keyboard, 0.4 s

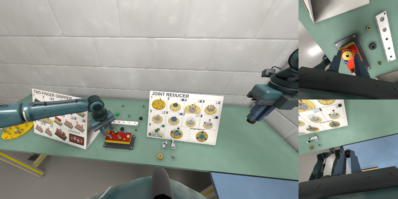R 380 270 243, 1 100 -1, 100 -1 -9, 13. L -241 497 338, 0 100 -1, 71 0 70, 34. Base. Head 5 38. Camera 597, 0 62 79, 100 0 0

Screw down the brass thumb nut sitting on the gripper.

R> x13 L> q49 x34
